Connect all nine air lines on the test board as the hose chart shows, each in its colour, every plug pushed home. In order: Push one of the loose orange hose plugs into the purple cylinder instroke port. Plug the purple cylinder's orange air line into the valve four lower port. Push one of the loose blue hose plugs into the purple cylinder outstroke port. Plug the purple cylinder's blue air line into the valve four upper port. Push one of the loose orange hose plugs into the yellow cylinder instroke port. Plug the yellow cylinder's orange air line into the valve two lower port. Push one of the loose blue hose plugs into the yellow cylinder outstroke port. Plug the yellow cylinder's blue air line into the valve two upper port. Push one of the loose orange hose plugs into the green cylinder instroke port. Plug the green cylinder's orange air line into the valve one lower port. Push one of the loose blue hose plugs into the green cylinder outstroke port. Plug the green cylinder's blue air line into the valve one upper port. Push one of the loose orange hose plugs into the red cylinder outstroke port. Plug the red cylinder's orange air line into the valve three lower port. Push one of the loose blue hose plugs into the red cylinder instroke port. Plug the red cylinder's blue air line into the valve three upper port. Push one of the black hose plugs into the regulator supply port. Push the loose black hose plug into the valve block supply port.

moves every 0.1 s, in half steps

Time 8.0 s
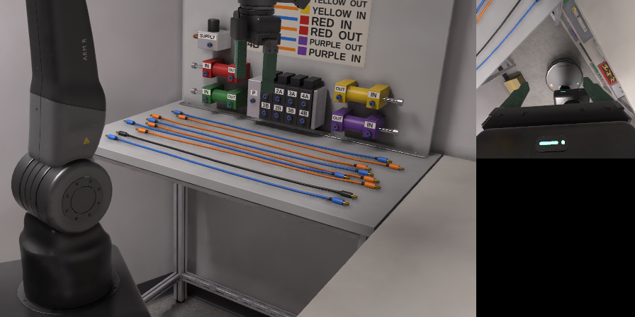C521 R512563515500600500540500408110e440485460

hold
B502503500
B506512500
R499500502 B511523500
B516535500
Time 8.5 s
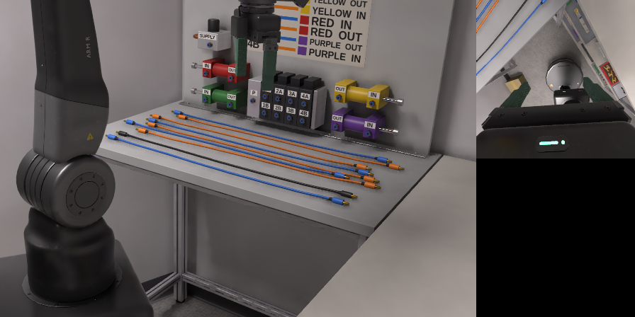C521 R512563522500600500540500408110e440485466

B521544500
B524551501
B526555501
B527557500
B527557500
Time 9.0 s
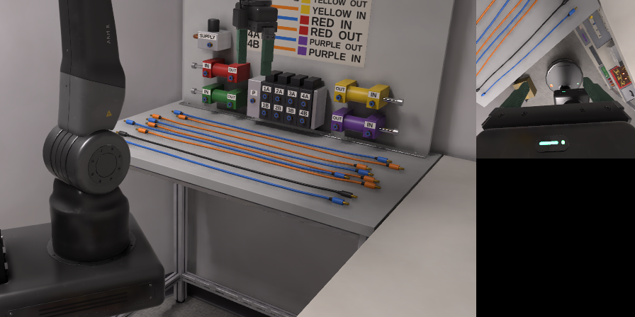C521 R513563554500600500540500408110e441485496

B526554501
B523548501
B519541500
B515531500
B510520500
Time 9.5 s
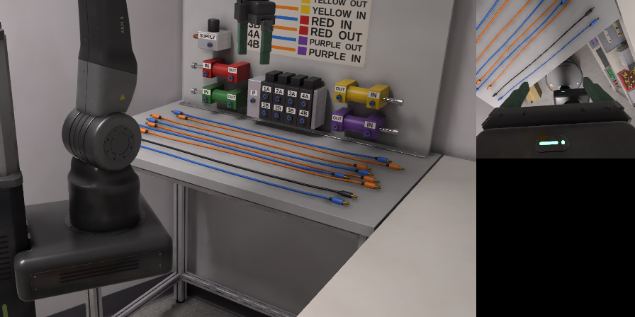C521 R513563580500600500540500409110e441485523

B504509500
hold
hold
hold
hold
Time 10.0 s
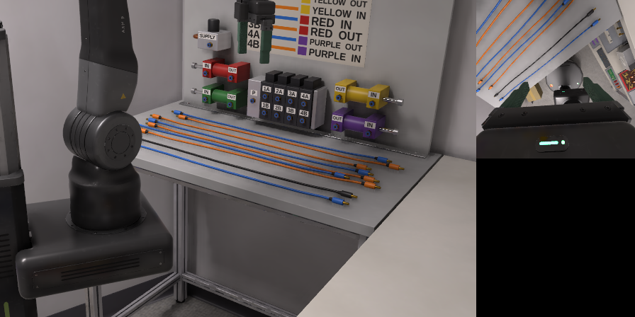C521 R513563580500600500540500408110e441485525

hold
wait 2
R500508500e500508500
R500522500e500522500
R498536499e500536500
R499548497e500542500
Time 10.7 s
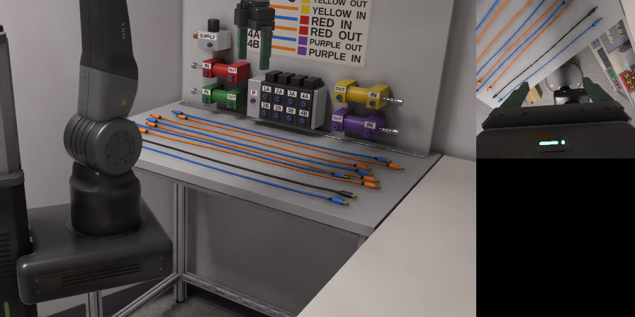C521 R513567580500600500540500408110e441489526

R501552498e502542501
R500544500e502540501
R500540500e500540500
R498538499e498542499
R498540499e500542500
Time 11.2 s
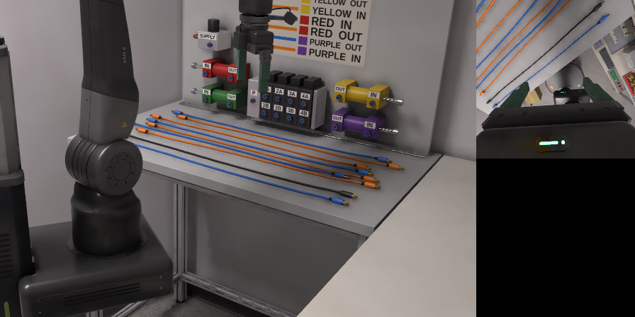C521 R513580580500600500540500408110e442500526

R500534500e498540499
R500522500e498536499
hold
hold
hold
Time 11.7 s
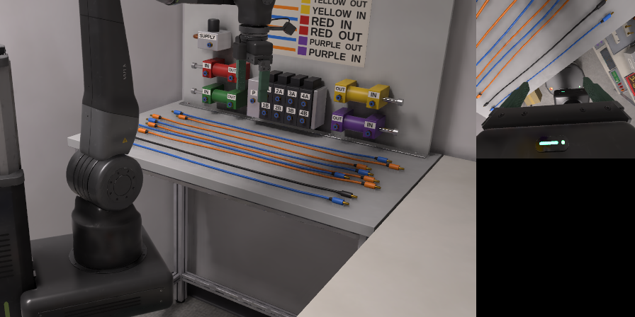C521 R513585580500600500540500408110e441507525

hold
hold
R512504503501504498460
R530508508502508497460
R552514514502516492460
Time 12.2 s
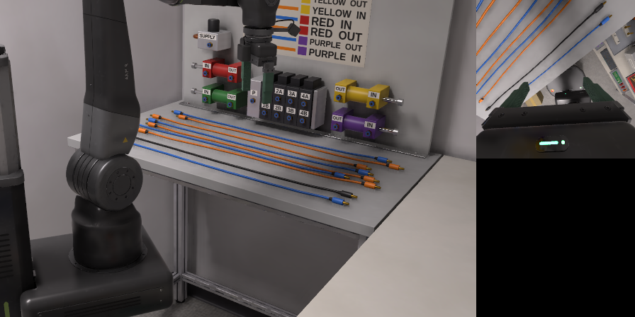C521 R517586582502600501536500407110e443507527

R571520518504524489500
R582522522505528484460
R588524524504530481460
R589526522504532481460
R588528519504534481460
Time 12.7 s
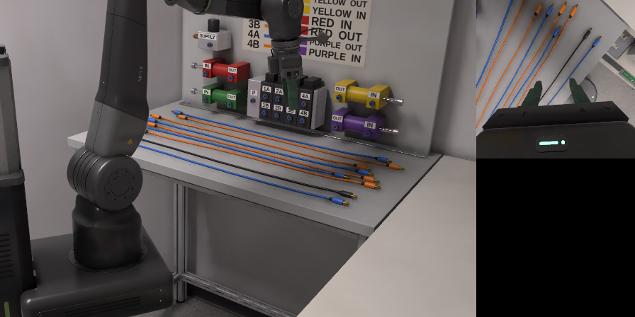C521 R540593588516599501509500400044e455509538

R586528523501534482469
R585528525499532481500
R584532526498532480500
R583536525498534480500
R582540527498534480500
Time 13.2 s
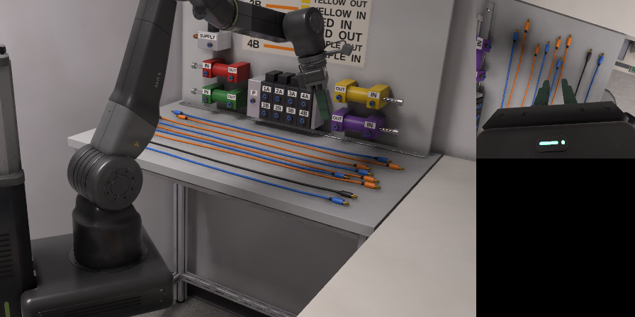C521 R563602595531595492478499402024e470516551

R579542528497532482500
R573548529494532483500
R569552529494532483500
R561554526494530483500
R553554524495526485500
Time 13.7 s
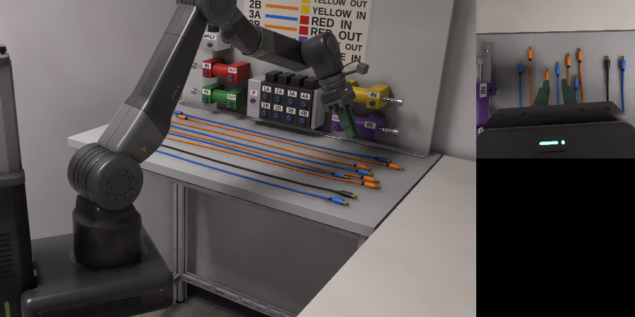C521 R582616603541588477450500413024e486529567

R537544520496516491500
R522530510497508494500
R508512502
hold
R498498499
hold
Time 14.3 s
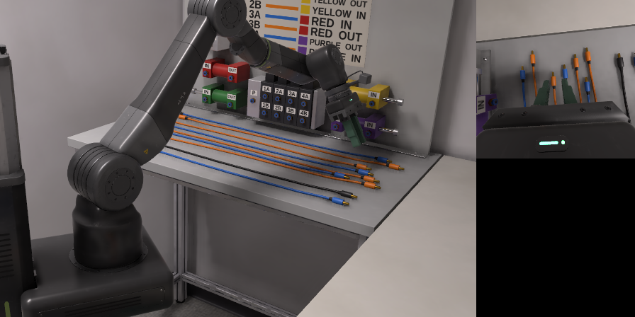C521 R587622605542586472445500416024e492536573

hold
hold
hold
R498496496
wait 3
R507520500500502500500
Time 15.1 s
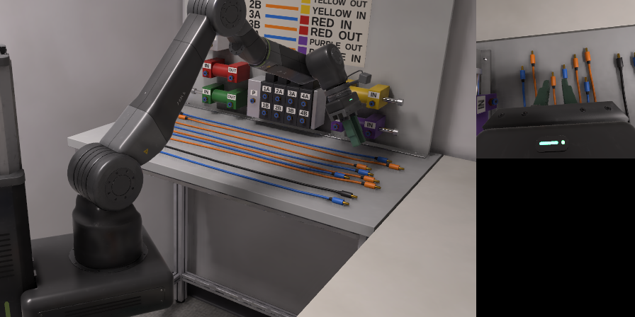C521 R587622605542586473445500416024e492536573

R513542501500504500500
R513556501
R507554500
R502544497
R502534497
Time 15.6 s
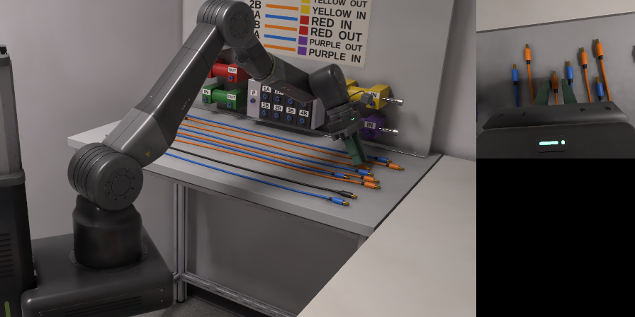C521 R589636605542586472444500417024e497542577

R500522496
R499514497502500501500
R499506497
R499504497
hold
R498504499500500500476
hold
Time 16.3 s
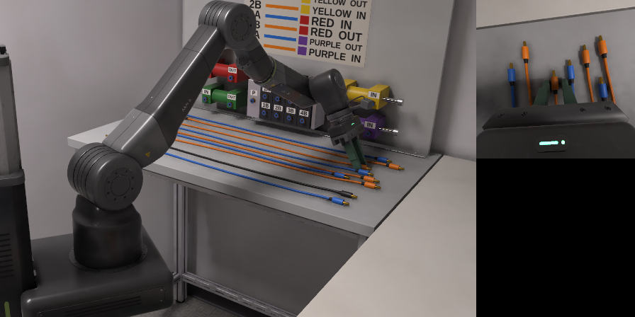C521 R590638605542586472444500417024e498543577

hold
hold
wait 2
R499498497
R499490497500496500500
R498476499500488500500
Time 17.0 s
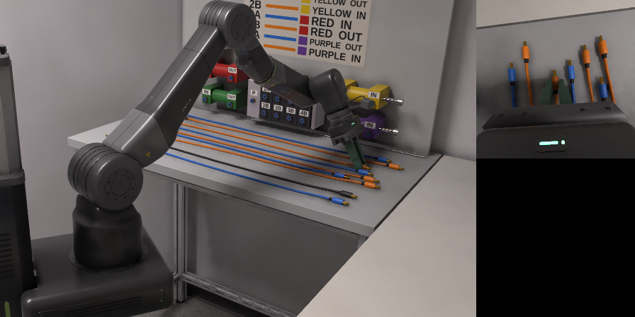C521 R590638605542587472445500417012e497543577

R499464502500478500500
R500466504500470500500
R498474508500464500500
R498480511500462500500
R497480512500462500500
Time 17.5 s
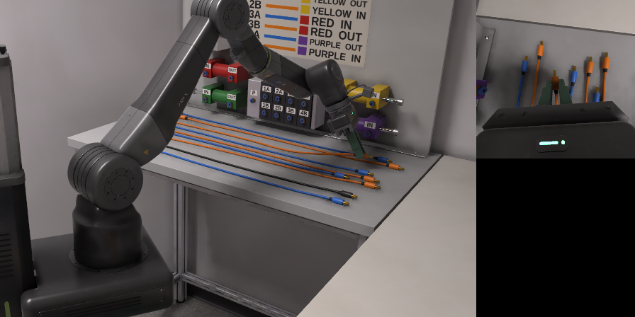C521 R589630607548587485471500404012e493537572

R497482512503462499500
R497484512503462499500
R498486515500462500500
R499488518500462500500
R499488518500462500500
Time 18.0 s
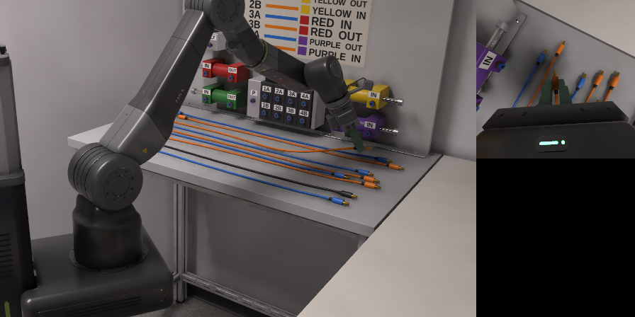C521 R589627612550586503506500400012e490532568

R499488518500462500500
R501492519500462500500
R499496518502460501500
R499496518502460501500
R499496518500462500500
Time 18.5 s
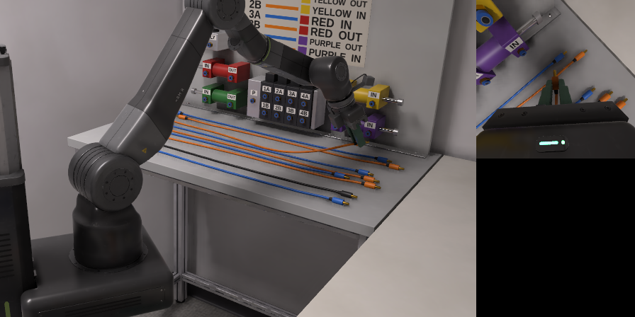C521 R589625617545586522542501409012e491531565

R501498519500462500500
R503498518500462500500
R503498518500460500500
R505498519500460500500
R507500520500464500500
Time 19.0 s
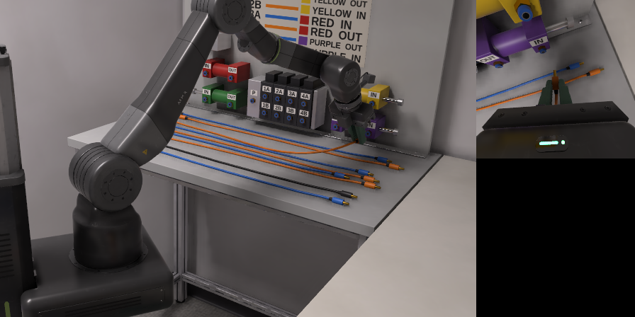C521 R590625623535587536571500430012e495533565

R509502524500466500500
R511500525500474500500
R510500522500484500500
R507500516500492500500
hold
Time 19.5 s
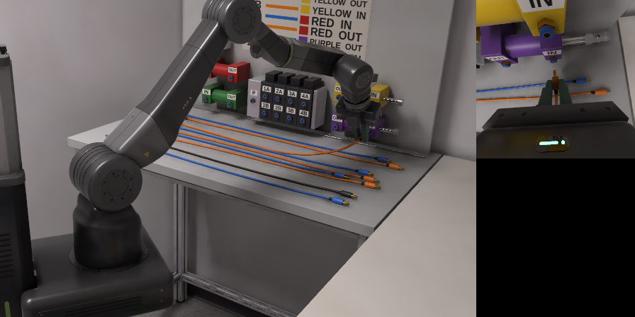C521 R593626629527587542584500446012e500539567

hold
hold
hold
hold
hold
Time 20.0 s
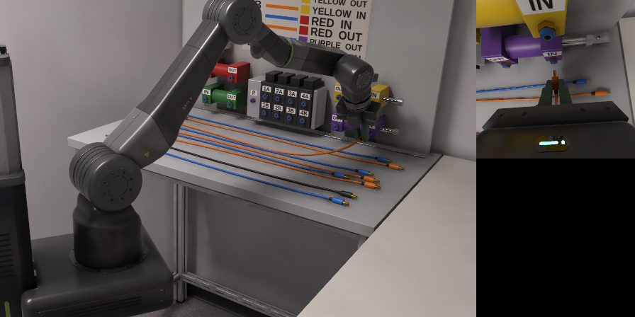C521 R593626629527587542584500446012e500539567

hold
hold
R502498501
R504498505
R503498506
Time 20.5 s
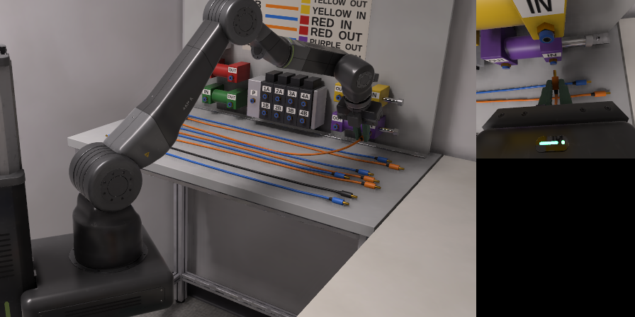C521 R594626630527587542584500446012e501539568

R502496508
R504496509
R506498510
R505498507
R505498507
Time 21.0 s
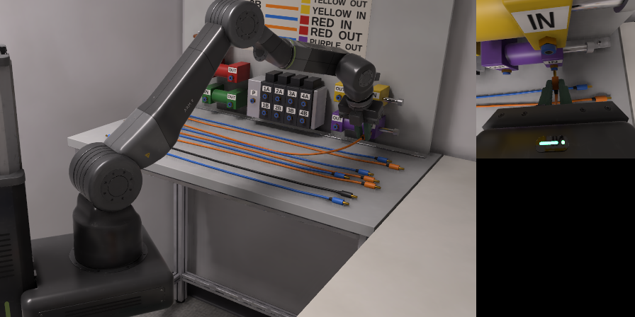C521 R595626632527587542584500446012e502541569

R504498509
R506500510501500498500
R507498511
R507498511
R508498514
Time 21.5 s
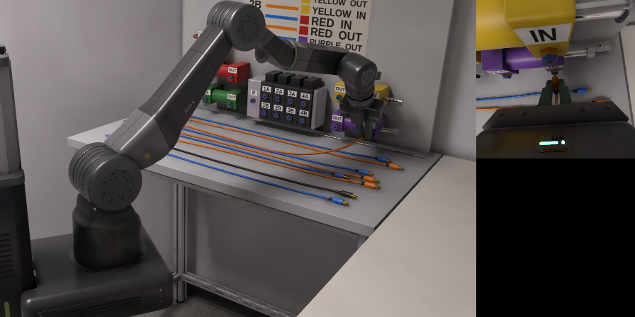C521 R597625634526587542584500446012e503543571

R510498515
R506498513
hold
hold
R502498504
R498498499504500498515
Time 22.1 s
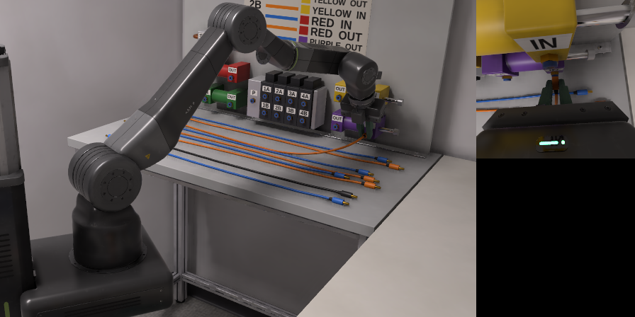C521 R597625635526587541584500446012e503544571

R498498499503500499512
R498498499
hold
hold
hold
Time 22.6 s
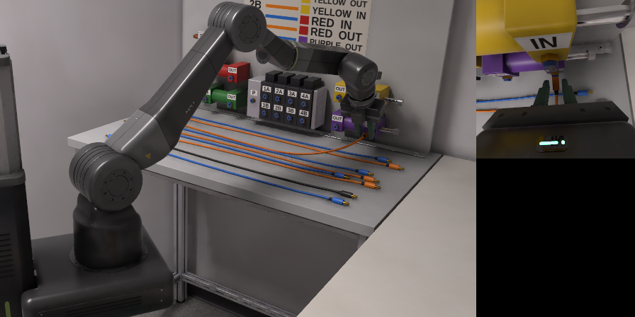C521 R597626635527587542584500446024e503543571

R498496496
R490486494
R480474491501496498500
R456460493501488498500
R432454497500482500500
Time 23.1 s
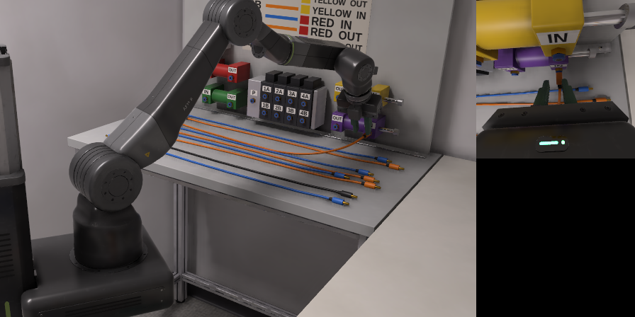C521 R592621634526586544586500449024e499538568

R410460507500476500500
R397472518500472500500
R391480529499470502500
R390484533499468502500
R391486536500468500500
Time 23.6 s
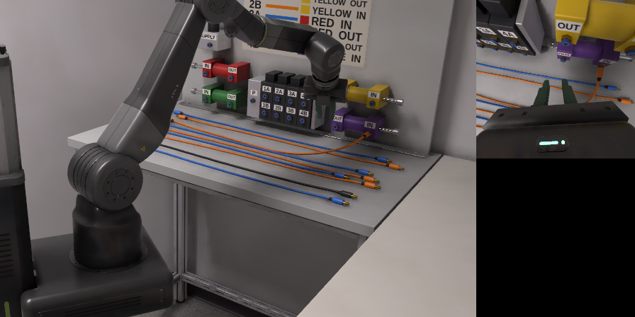C521 R565613640513586549596500473024e484527565

R394488535500470500500
R397488537499470502500
R399488538499470502500
R399492543502470501500
R398498547502470501500
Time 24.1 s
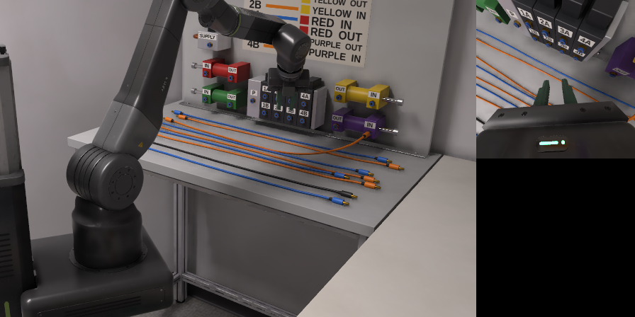C521 R537611651499586550600500501024e473522565

R396504548500468500500
R396508548500468500500
R396508548500470500500
R397508549501470503500
R397508549501470503500
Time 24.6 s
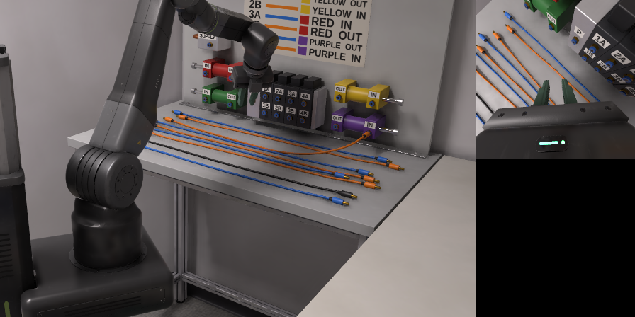C521 R509613664485586548595500530024e465522570

R400506548500470500500
R399502545501470498500
R400502544502470501500
R402504545501470503500
R402506549500470500500
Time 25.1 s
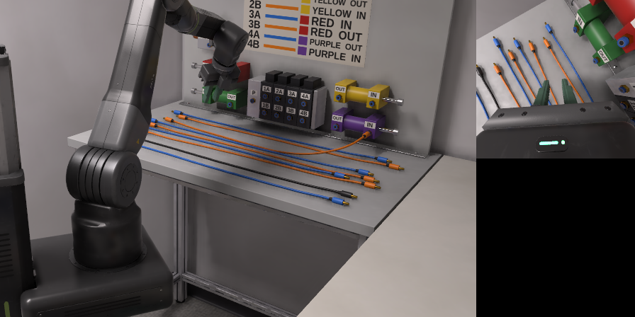C521 R482615678472586542583500555024e458525578

R399508550500470500500
R402512549502470501500
R409518549502472501500
R418520545500476500500
R439518534500482500500
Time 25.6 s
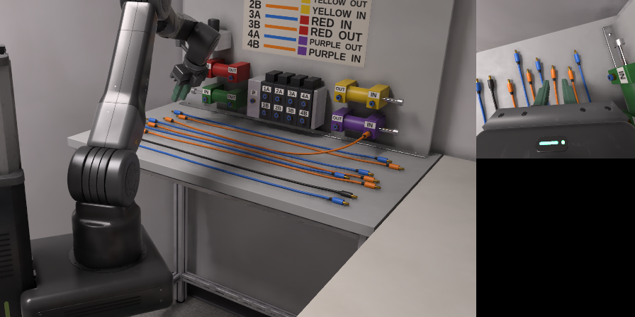C521 R457620691462587533566500575024e450532591

R461512519502490501500
R483506506502496501500
hold
hold
hold
hold
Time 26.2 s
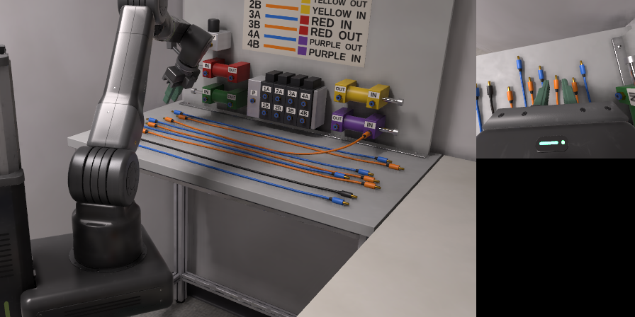C521 R451622694460586531562500578024e448534593

R499516497
R499534497500502500500
R498552499500504500500
R499556497500504500500
R499548497
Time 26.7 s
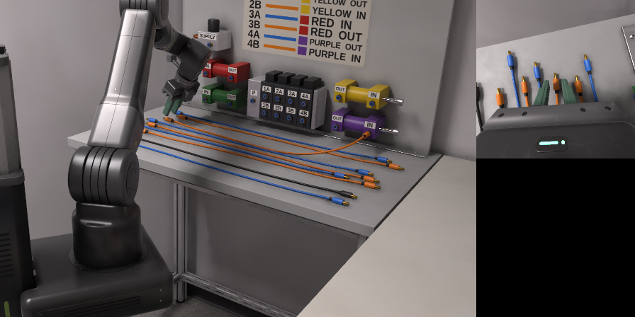C521 R451633694461586532564500577024e449537596

R499532497
R499518497
R499512497
R499506497
R499504497
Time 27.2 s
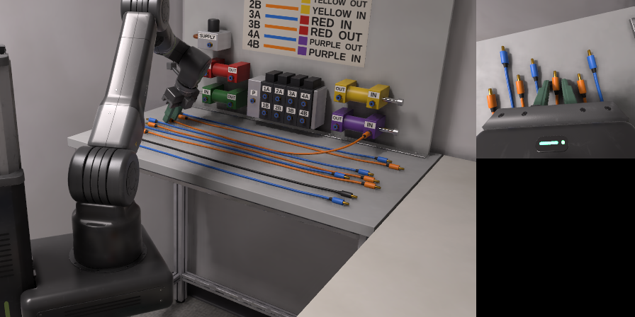C521 R451638694461586532564500577024e449539598

hold
R499498497500500500476
hold
hold
hold
hold
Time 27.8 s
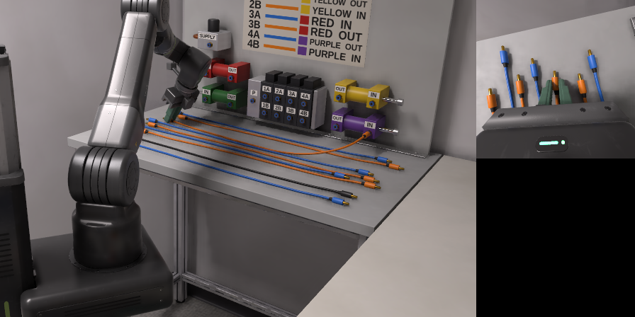C521 R451638694461586532564500577012e449539598

hold
R502490497500502500500
R505476496500504500500
R513456489500510500500
R527436478500520500500
R546430465500530500500
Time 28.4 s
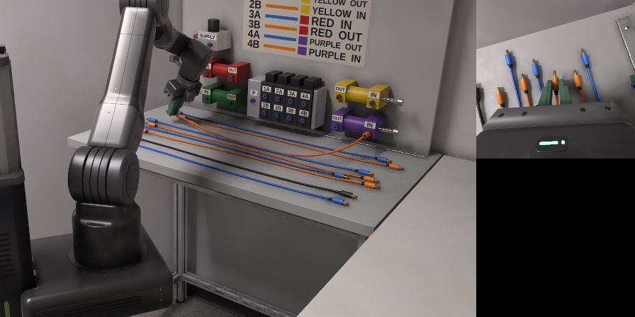C521 R454629692464586535570500571012e449534593

R566438451500534500500
R579456444500538500500
R584470440500538500500
R587484439500538500500
R591492440499540497500
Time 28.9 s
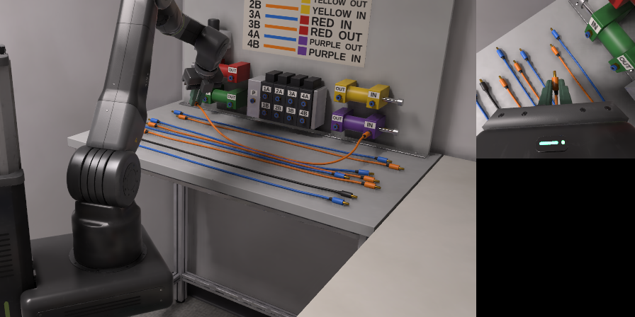C521 R475619678477586546590501543012e453523577

R593498441499540497500
R591504440500538500500
R588508440500538500500
R586508444498540499500
R589506448498540499500
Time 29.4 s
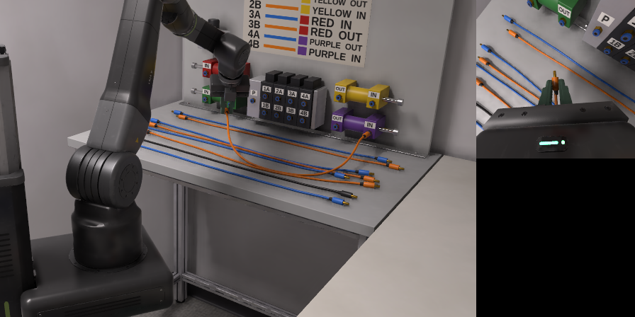C521 R500620662496586550600501507012e458519568

R595508453501538498500
R598510455501538498500
R599510461498540499500
R600510468498540499500
R602512476500538500500
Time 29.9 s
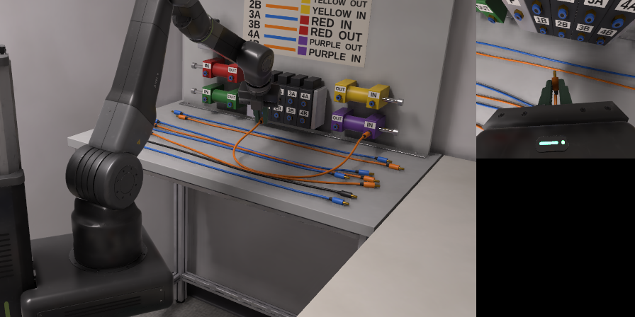C521 R527623652514587548596501471012e465520567

R599512493501536498500
R591510514501534498500
R573506526501526498500
R548504528500516500500
R523500520
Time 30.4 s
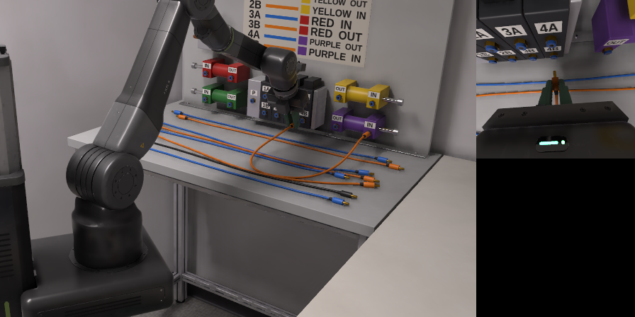C521 R549626655526587543584501447012e475528575

R507498509501502498500
hold
hold
hold
hold
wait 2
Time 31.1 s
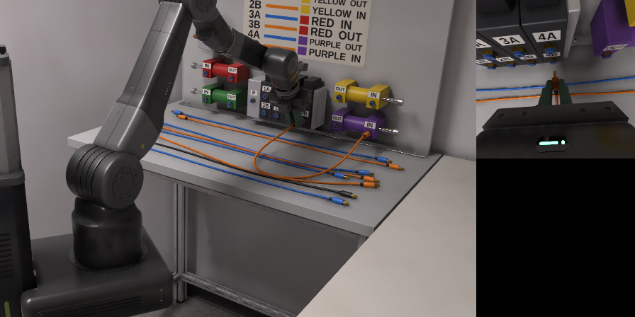C521 R550626657527586543584500446012e476529576

R502498501
R503498506
R502498508
R502498508
R505498507
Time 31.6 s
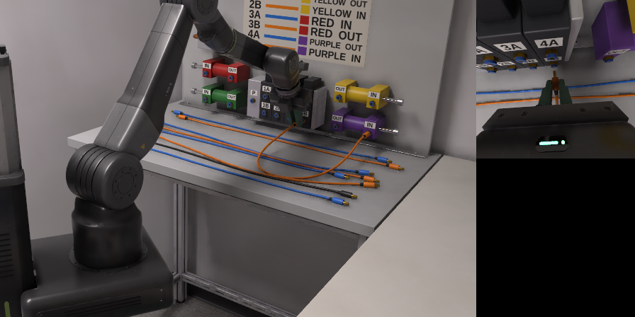C521 R551626659527586543584500446012e476530577

R505498507
R505498507
R505498507
R505498507
R507500509
